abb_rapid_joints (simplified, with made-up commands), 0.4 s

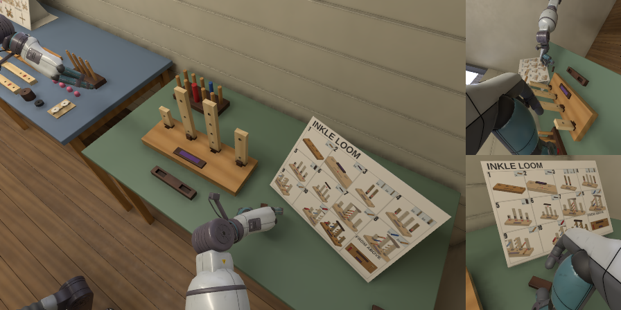R joints 94 56 -64 116 25 -72 113, 829 -222 825, 44 38 -81, 75 -66 9, 24, tips 24 27 133, 25 89 136, 9 54 93. L joints 153 94 -93 118 119 -62 -67, 612 429 1080, 58 0 -82, -14 98 -10, 37, tips 21 -19 153, 21 -97 155, 9 -54 93. Torso joints 282. Base. Camera 545 -456 1637, 36 46 -81, 76 -65 -3
T_ROB_R: MoveAbsJ [93.6,55.5,-63.7,116.3,25.2,-72.2,113.0], v10, fine, tool0;
T_ROB_R: g_MoveTo 24.0;
T_ROB_R: Set_thumb [23.8,27.2,133.1];
T_ROB_R: Set_index [24.8,88.9,135.6];
T_ROB_R: Set_middle [8.8,54.3,92.9];
T_ROB_L: MoveAbsJ [153.0,93.7,-92.6,117.6,119.4,-61.8,-67.4], v10, fine, tool0;
T_ROB_L: g_MoveTo 36.5;
T_ROB_L: Set_thumb [21.2,-18.9,153.4];
T_ROB_L: Set_index [21.4,-97.3,154.8];
T_ROB_L: Set_middle [8.6,-54.3,92.8];
Set_torso [281.7];
Set_base [0.0,0.0,0.0];

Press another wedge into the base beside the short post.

T_ROB_R: MoveAbsJ [93.3,52.4,-62.2,113.4,26.5,-78.7,118.4], v50, fine, tool0;
T_ROB_R: g_MoveTo 24.3;
T_ROB_R: Set_thumb [23.8,27.3,133.1];
T_ROB_R: Set_index [24.6,88.9,135.5];
T_ROB_R: Set_middle [8.4,54.5,92.5];
T_ROB_L: Set_thumb [21.2,-19.0,153.4];
T_ROB_L: Set_index [21.4,-97.2,154.8];
T_ROB_L: Set_middle [8.6,-54.5,92.5];
